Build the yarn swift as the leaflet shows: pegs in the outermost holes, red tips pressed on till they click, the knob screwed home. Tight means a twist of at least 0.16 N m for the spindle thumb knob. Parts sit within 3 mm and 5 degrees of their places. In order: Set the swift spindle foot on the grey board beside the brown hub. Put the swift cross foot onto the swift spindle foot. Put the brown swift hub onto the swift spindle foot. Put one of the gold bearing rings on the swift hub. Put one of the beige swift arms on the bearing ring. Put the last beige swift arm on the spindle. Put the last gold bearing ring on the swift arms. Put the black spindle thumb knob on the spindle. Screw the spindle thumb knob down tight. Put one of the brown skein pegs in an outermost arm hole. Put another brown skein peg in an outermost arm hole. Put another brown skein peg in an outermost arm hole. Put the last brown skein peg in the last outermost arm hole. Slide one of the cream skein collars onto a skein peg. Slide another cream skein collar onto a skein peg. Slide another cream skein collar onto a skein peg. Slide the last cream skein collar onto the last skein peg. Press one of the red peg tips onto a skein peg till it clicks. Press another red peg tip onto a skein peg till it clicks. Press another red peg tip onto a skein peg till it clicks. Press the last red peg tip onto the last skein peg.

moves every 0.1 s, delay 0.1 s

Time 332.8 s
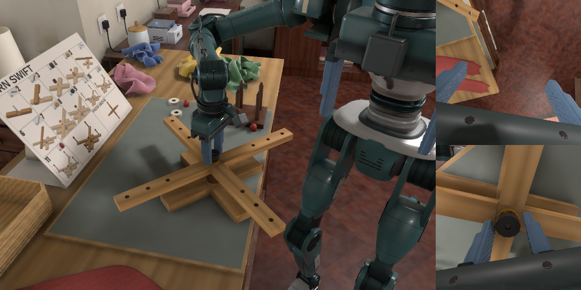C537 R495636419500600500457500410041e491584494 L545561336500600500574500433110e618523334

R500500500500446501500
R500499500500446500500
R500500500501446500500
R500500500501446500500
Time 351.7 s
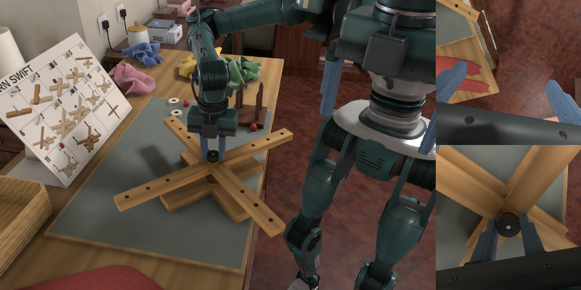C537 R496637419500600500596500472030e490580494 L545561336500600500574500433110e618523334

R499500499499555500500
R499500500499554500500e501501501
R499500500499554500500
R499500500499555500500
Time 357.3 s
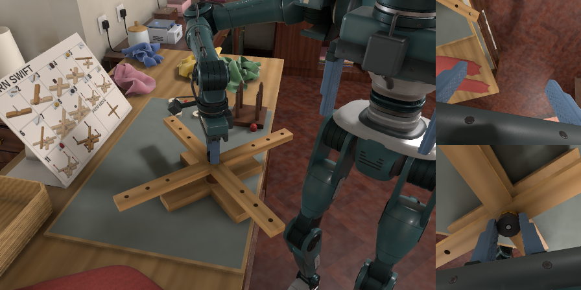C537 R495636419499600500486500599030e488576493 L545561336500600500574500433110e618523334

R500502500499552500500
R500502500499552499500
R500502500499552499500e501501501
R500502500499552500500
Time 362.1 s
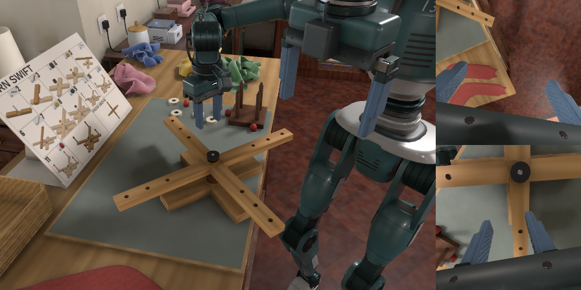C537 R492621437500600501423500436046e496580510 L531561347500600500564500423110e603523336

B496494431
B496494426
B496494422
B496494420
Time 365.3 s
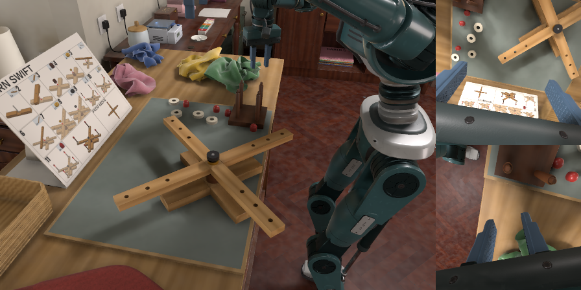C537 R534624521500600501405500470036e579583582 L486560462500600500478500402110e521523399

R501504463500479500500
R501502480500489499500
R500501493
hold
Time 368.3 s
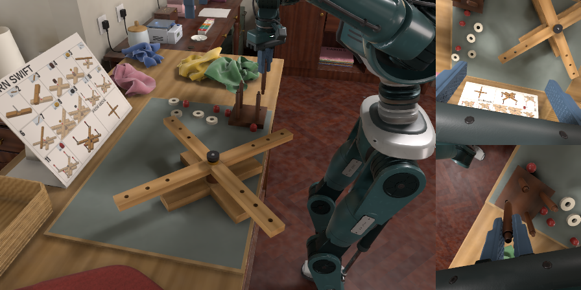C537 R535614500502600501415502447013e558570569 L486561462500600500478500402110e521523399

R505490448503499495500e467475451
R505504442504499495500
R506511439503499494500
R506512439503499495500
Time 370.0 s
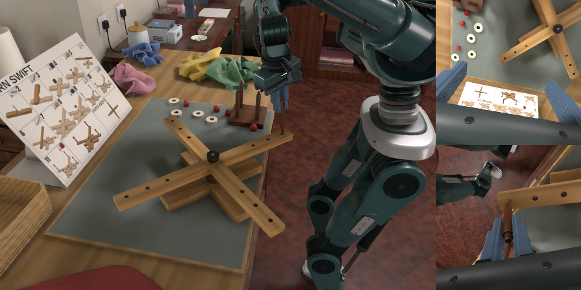C537 R539619447519598512418522446013e538565515 L486561462500600500478500402110e521523399

R500505499
R500504500
R499502500
R498501499
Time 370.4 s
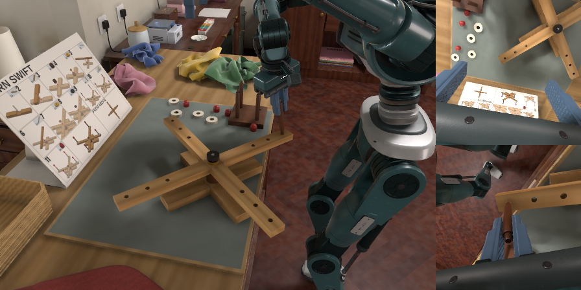C537 R539620447519598512418522446013e538566515 L486561462500600500478500402110e521523399

R499501499499500500500
R501501501497500503500
R504500503495500507500
R505500503494500509500
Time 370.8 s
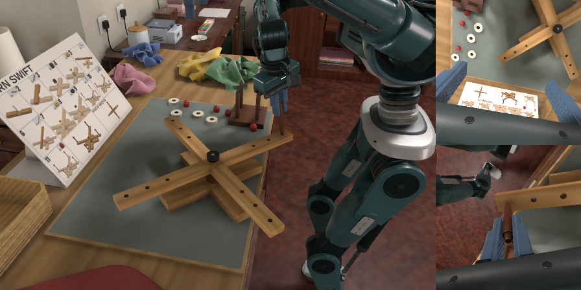C537 R539621447518598511418521446013e538567515 L486561462500600500478500402110e521523399

R506500504494500509500
R506501504495500509500
R506503504495500508500
R503505502e500497507
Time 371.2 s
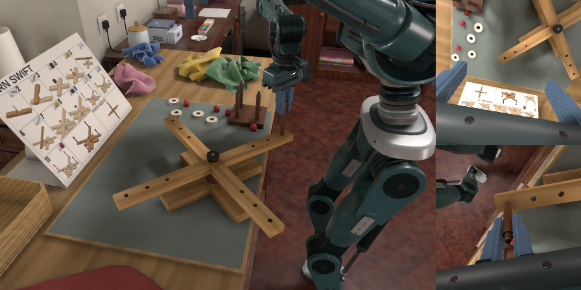C537 R542621448504600502417505445013e538566522 L486561462500600500478500402110e521523399

R501507501499500501500e500499503
R500507500e501504499
R502505501e501505500
R501503501e500500501
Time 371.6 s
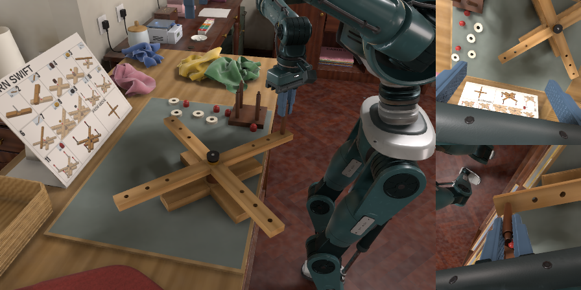C537 R543623449500600499417500445013e538566524 L486560462500600500478500402110e521523399

R500501500
hold
R500500500
hold
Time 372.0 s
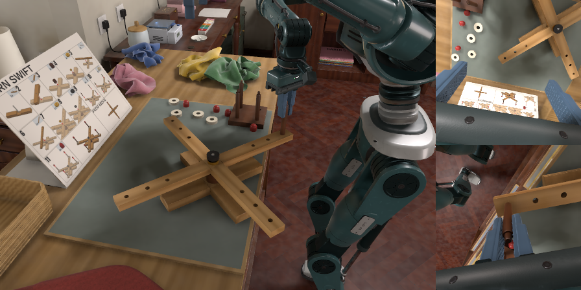C537 R543624449500600499417500445013e538566524 L486561462500600500478500402110e521523399

hold
R501500498
R502500496
R502500497
R501500499500500500521
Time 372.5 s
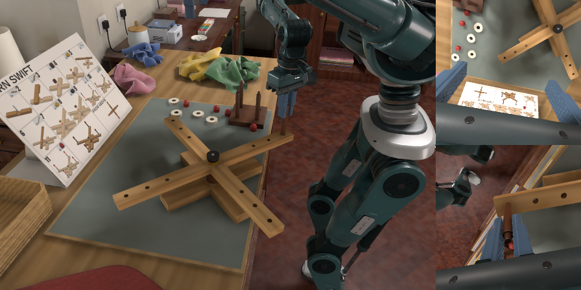C537 R543624448500600500417500445013e538566523 L486561462500600500478500402110e521523399

hold
hold
hold
hold
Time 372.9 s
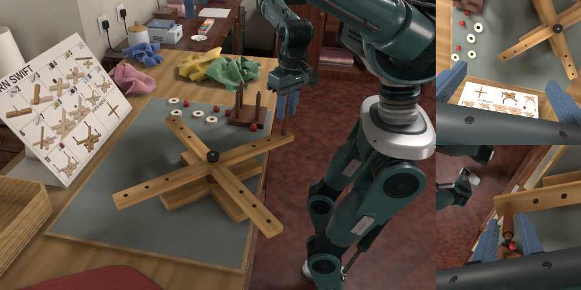C537 R543624448500600500417500445032e538566523 L486561462500600500478500402110e521523399

hold
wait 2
R500491500
R500481501
R499471506500502500500
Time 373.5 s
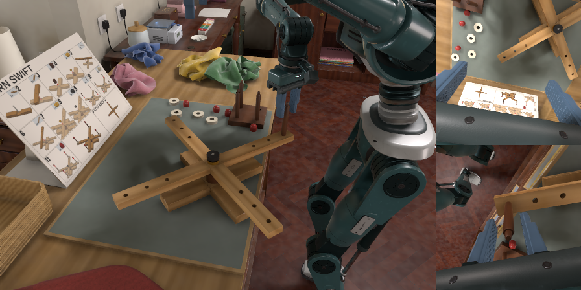C537 R543622448500600499417500445034e538566523 L486561462500600500478500402110e521523399

R498467514500504500500
R496472529500508500500
R494482544500512500500 L501502501500500500460
R493490555501514500500 L505512507500499500460
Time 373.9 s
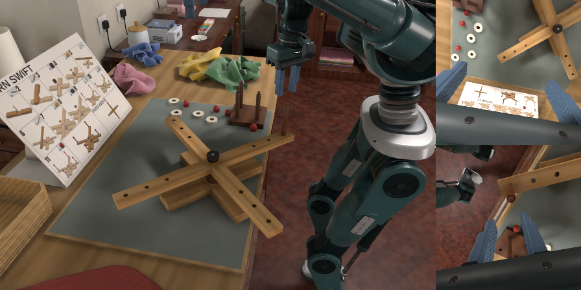C537 R542609457500600499412500452034e538560530 L486561462500600500478501402110e521523399

R492494559501515500500 L510524513500497500460
R492497560500516500500 L516537518500496500460
R492497561500516500500 L519545522500495500460
R492497561501516499500 L521549524500494500460
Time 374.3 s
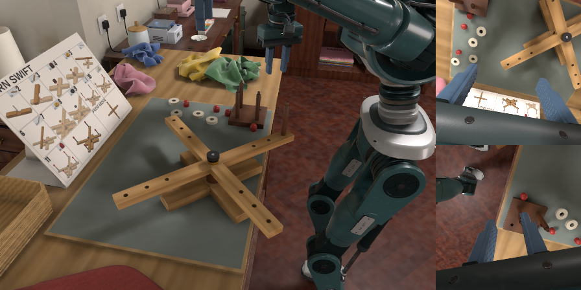C537 R539607482499600499403499474034e546559554 L492573468500600500483500401078e520526399

R492497561501516499500e538496549 L522549525500494500463e493515514
R492496560501516500500e541495545 L522549524500494500500e494515516
R492496560501517501500e543496540 L521549524500495500500e494517519
R492496561501516500500 L521550524501495499500e495518520
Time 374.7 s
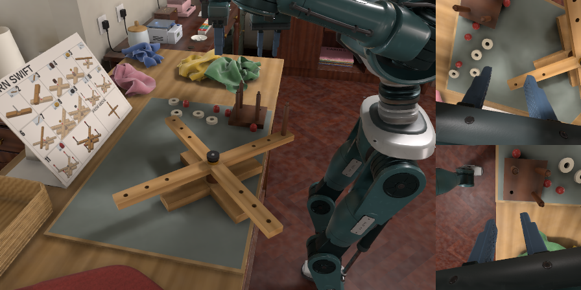C537 R536605508500600500400500498034e562558575 L501594479500600500492500400042e517533405

R491496561500516500500 L521549525501494500500e496520523
R492496560500516500500 L521549524500494500500e497523526
R492496560501516500500 L520546523500495500500
R491496560501516500500 L516539519501496500500
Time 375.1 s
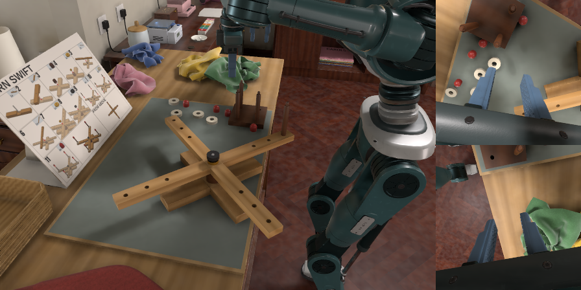C537 R533604535500600500402500522034e582558588 L510615489501600500500500400036e515542415

R491497558500516500500 L512529514501497500500
R493497549500513500500 L506516507
R495498538501510500500
R497499521501506500500
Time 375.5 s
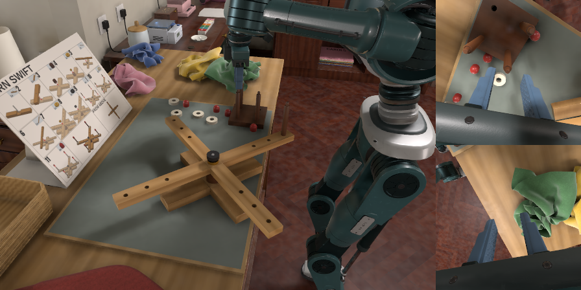C537 R530602558500600500409500542034e594558593 L514625494501600500504500400036e515549422

hold
hold
hold
hold
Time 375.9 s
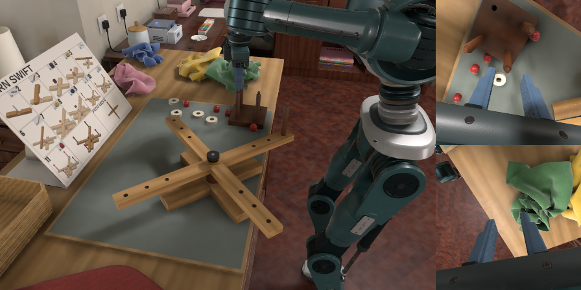C537 R529602561500600500411500545034e596558593 L514625494501600501503501400036e515549422

L500509501
L500519501
L501524501
L501524501
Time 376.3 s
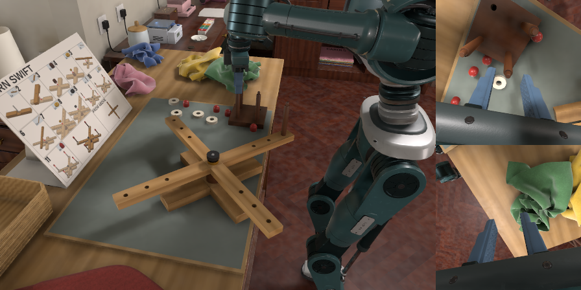C537 R529602561500600500411500545034e596558593 L514630494501600500503500400036e515551423

L500522501
L500518500
L500510500
hold
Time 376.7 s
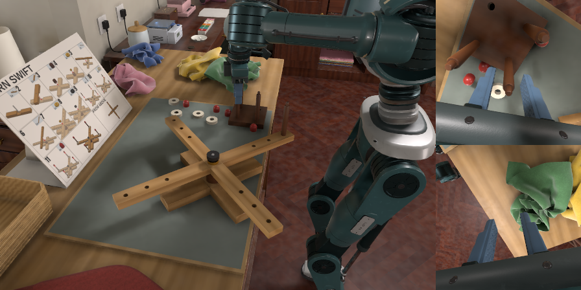C537 R529602561500600500411500545034e596558593 L515639495501600500503500400036e515556425

hold
L500500500500500500464
hold
hold
hold
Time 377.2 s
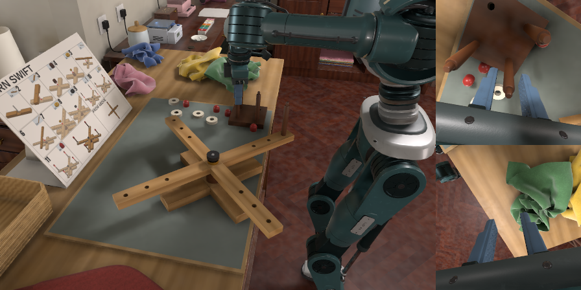C537 R529602561500600500411500545034e596558593 L515639495501600500503500400026e515557425

hold
hold
hold
hold
L500492499
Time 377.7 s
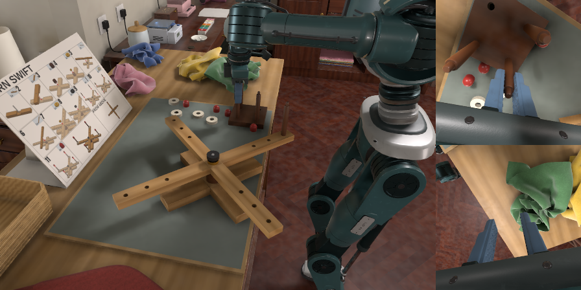C537 R529602561500600500411500545034e596558593 L515639495501600500503500400013e515557425

L498483498
L491475494501500501500
L481472487502499501500
L469475478503499502500
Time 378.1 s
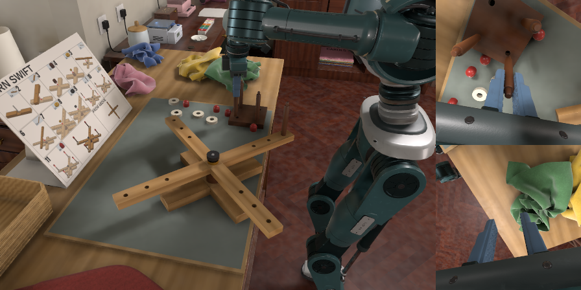C537 R529602561500600500411500545034e596558593 L512631493499600502503502400013e515553422

L460479472505500503500
L455481469506500503500e499489460
L453482468506499503500
L453483468505499503500
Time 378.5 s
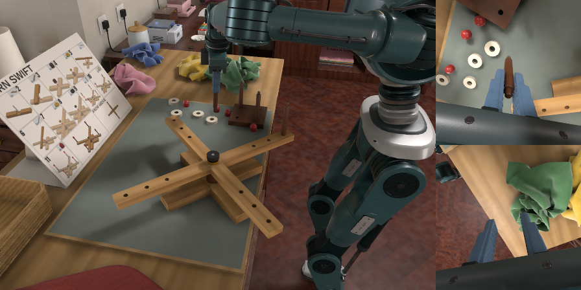C537 R529602561500600500411500545034e596558593 L495622481496599509504509401013e513548407

L453483468505499503500
L455486469505499503500
L460493473505499503500
L471502480504499503500
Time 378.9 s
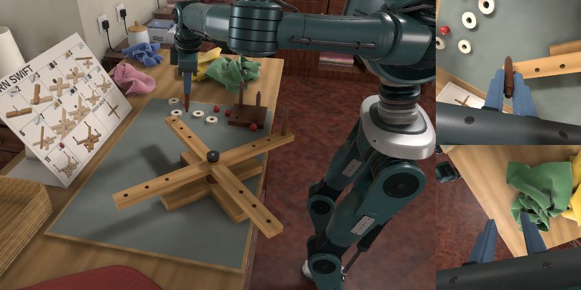C537 R529602561500600500411500545034e596558593 L475616467491598517505517402013e514548394

L483506488
L493506495
hold
hold
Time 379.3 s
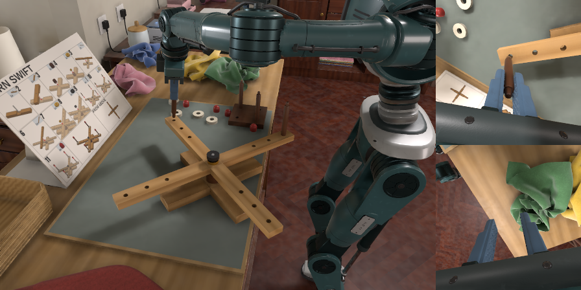C537 R529602561500600500411500545034e596558593 L469618463489598519505520402013e515550391

hold
L500501500
L500502500
L500503500501500501500
L500503500
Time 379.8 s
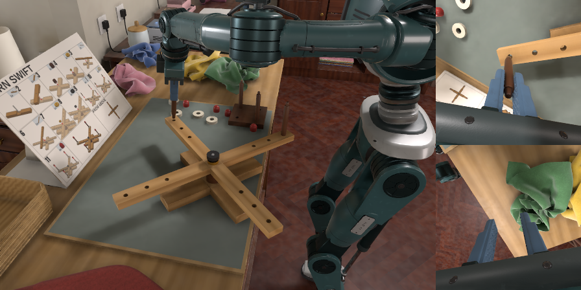C537 R529602561500600500411500545034e596558593 L469619463489598519505520402013e515551391

L500504500500500500500
L500505500
L501504500
L501502499
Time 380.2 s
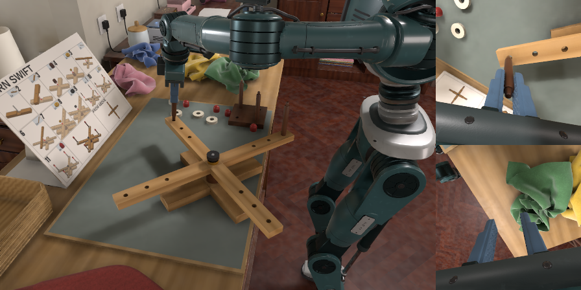C537 R529602561500600500411500545034e596558593 L469620463489597519505520402013e515551390

L501501498
hold
L499501502496500498500
L497501504493500496500
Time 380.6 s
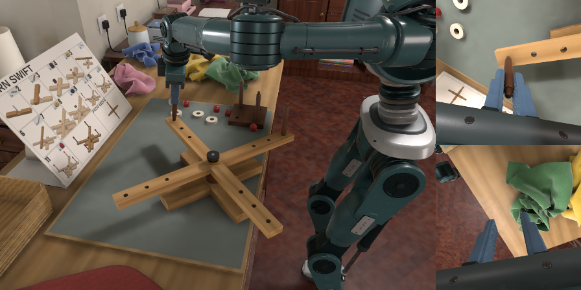C537 R529602561500600500411500545034e596558593 L469621462489597519505520402013e515552390

L497501506491500495500
L496501506491500495500
L496501507491500495500
L496502507492500496500
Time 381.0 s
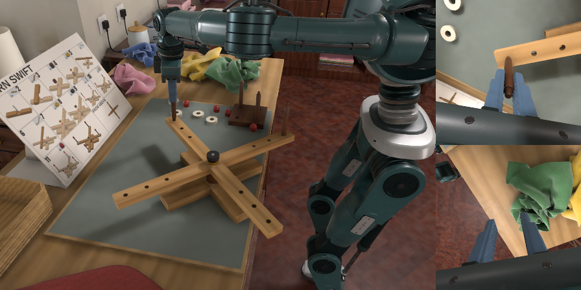C537 R529602561500600501411500545034e596558593 L467621465496600506506507400013e513552401

L498504504495500497500
L500507501
L499507500
L499505501
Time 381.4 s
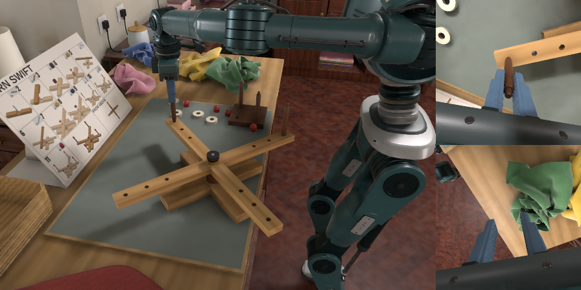C537 R529602561500600501411500545034e596558593 L467624466500600500506500400013e513553409

hold
L500501501
hold
hold
L498500499
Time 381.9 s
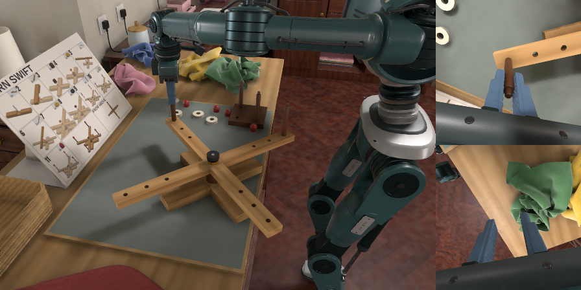C537 R529602561500600500411500545034e596558593 L467624466500600500506500400013e513554410

L497500499
hold
L499500500500500500521
hold
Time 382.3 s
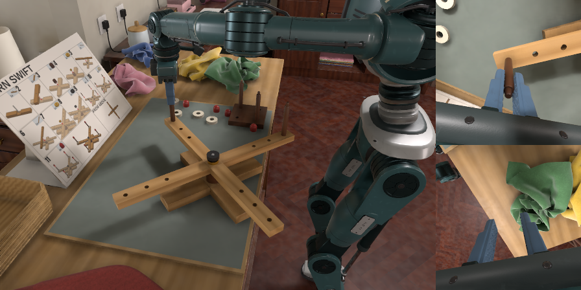C537 R529602561500600500411500545034e596558593 L466625466500600500506500400013e513554410

hold
hold
hold
hold
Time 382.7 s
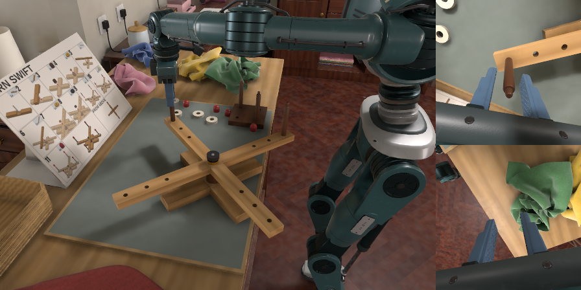C537 R529602561500600500411500545034e596558593 L466625466500600500506500400034e513554410

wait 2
L500491500
L501482500
L505473502500499500500
L512470504500497500505
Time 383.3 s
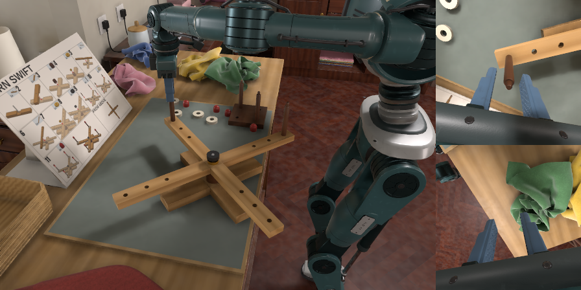C537 R529602561500600500411500545034e596558593 L466620466500600500507500400034e513552409

L526478510500494500500
L539491515500492500497e502484493
L548504518500490500500
L552511519499489500500
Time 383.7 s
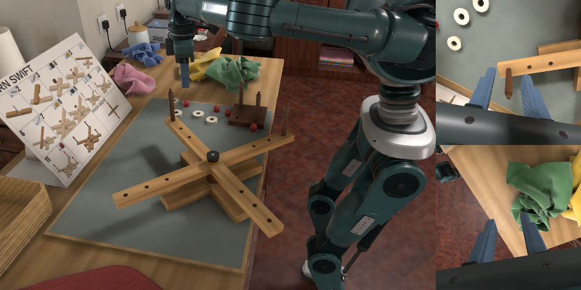C537 R529602561500600500411500545034e596558593 L479612471499600500516500401036e514545406

L553514521500488499500
L553514522500488499500
L554515520500488499500
L554515520500488500500
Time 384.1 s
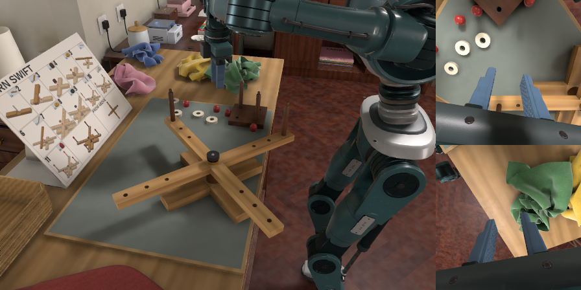C537 R529602561500600500411500545034e596558593 L501618480500600500533500405036e514544408

L553514520500488500500e502498523
L551513520500488499500e503498526
L543511517501490499500
L533509513501493500500
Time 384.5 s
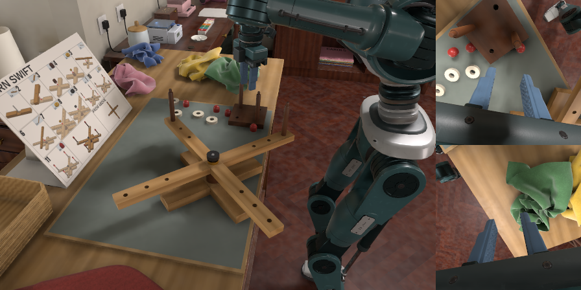C537 R529602561500600500411500545034e596558593 L524623488500600500548500413036e515543417

L518505507500496500500
L506502502
hold
L500500500
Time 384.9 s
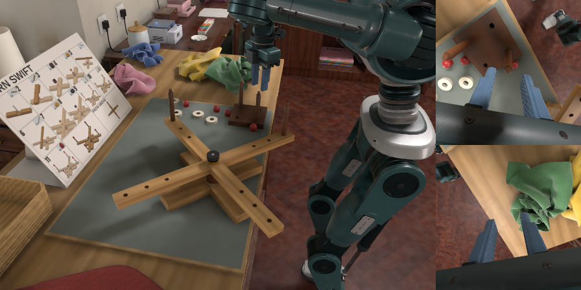C537 R529602561500600500411500545034e596558593 L530625491500600500553500415036e516544423

L500502501
L500509501
L500518500
L500523500
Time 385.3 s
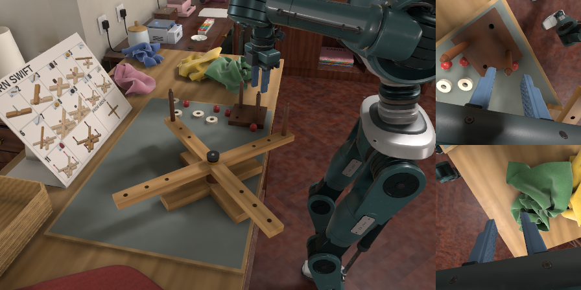C537 R529602561500600500411500545034e596558593 L531628491500600500553500415036e516545423

L499524501501500500500
L499522501
L500518500
L500510500
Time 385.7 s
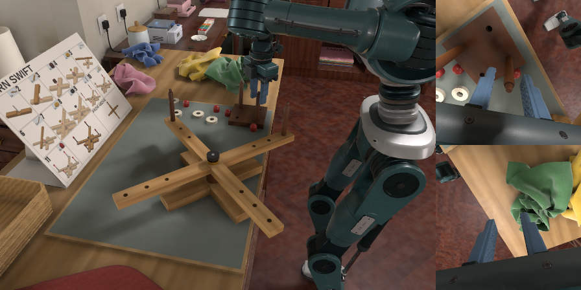C537 R529602561500600500411500545034e596558593 L530638491500600501553500415036e515551425

hold
hold
L500500500500500500464
hold
hold
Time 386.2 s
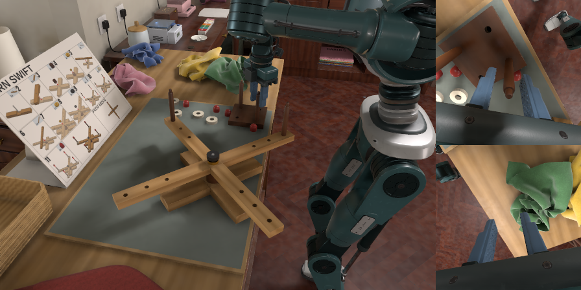C537 R529602561500600500411500545034e596558593 L530639491500600501553501415030e515552425

hold
hold
hold
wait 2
L500491500
